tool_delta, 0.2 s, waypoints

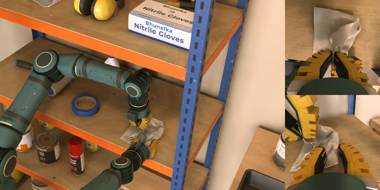R 62 1023 1000, 44 21 87, 89 0 -45, 28. L 30 975 1045, 7 99 12, 87 0 -49, 1. Camera 2006, 3 63 78, 100 -4 0

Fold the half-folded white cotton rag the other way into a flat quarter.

R496500508500500500498 L499501500499500500501
